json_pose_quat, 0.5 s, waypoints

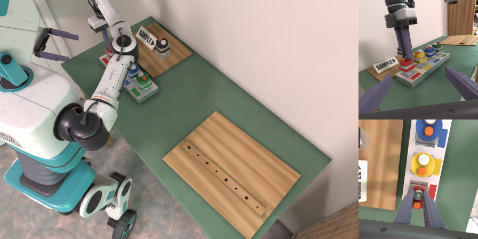R 544 50 110, 0 0 -100, -91 42 0, 21. L 444 202 118, 33 -92 -21, -94 -33 0, 128. Base. Camera -199 -640 996, 48 23 -84, 43 -90 0
{"right": {"position": [0.544, 0.050, 0.110], "rotation": [0.001, -0.539, 0.842, -0.002], "gripper": 0.021}, "left": {"position": [0.444, 0.202, 0.118], "rotation": [0.363, 0.635, -0.448, 0.514], "gripper": 0.128}, "base": [0.000, 0.000, 0.000]}

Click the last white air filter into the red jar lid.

{"right": {"position": [0.545, 0.051, 0.112], "rotation": [0.000, -0.539, 0.843, -0.001], "gripper": 0.014}}
